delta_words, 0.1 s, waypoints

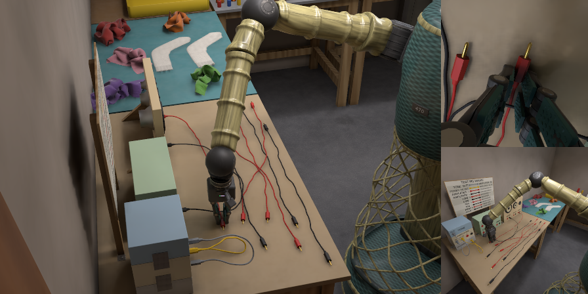R -34 1173 1240, -2 100 10, -99 -1 -11, 13. Base. Camera 1193, -2 59 81, 100 3 0

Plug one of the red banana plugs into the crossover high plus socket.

R up 4 tipaway 0 close 13 B500500500
